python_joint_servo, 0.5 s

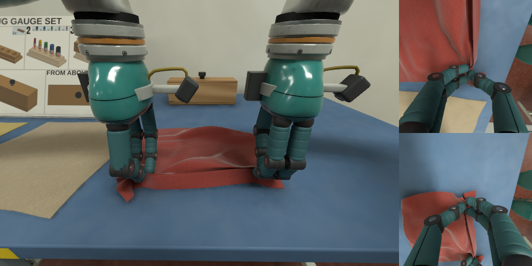R joints 78 49 -65 118 79 -93 -96, 383 -99 887, 1 1 -100, -100 1 -1, 0, tips 0 -8 146, 12 9 147, -12 7 147. L joints 76 44 -61 118 76 -99 87, 378 88 886, 2 3 -100, -100 -1 -2, 0, tips 0 11 144, 12 -2 146, -12 -1 146. Torso joints 466. Base. Head 0 29. Camera 199 0 1042, 88 0 -48, 0 -100 0
right.servo_j([1.365, 0.858, -1.129, 2.067, 1.376, -1.616, -1.673])
right.gripper.move(0.000)
right.move_thumb(0.000, -0.008, 0.146)
right.move_index(0.012, 0.009, 0.147)
right.move_middle(-0.012, 0.007, 0.147)
left.servo_j([1.323, 0.776, -1.072, 2.066, 1.318, -1.723, 1.513])
left.gripper.move(0.000)
left.move_thumb(0.000, 0.011, 0.144)
left.move_index(0.012, -0.002, 0.146)
left.move_middle(-0.012, -0.001, 0.146)
torso.move(0.466)
base.move(0.000, 0.000, 0.000)
head.move(0.001, 0.499)

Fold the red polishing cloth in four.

right.servo_j([1.415, 0.875, -1.085, 2.091, 1.451, -1.661, -1.651])
right.move_thumb(0.000, 0.015, 0.133)
right.move_index(0.012, -0.008, 0.139)
right.move_middle(-0.012, -0.010, 0.138)
left.servo_j([1.401, 0.806, -1.064, 2.088, 1.412, -1.733, 1.540])
left.move_thumb(0.000, -0.007, 0.135)
left.move_index(0.012, 0.012, 0.139)
left.move_middle(-0.012, 0.014, 0.138)
head.move(0.002, 0.498)
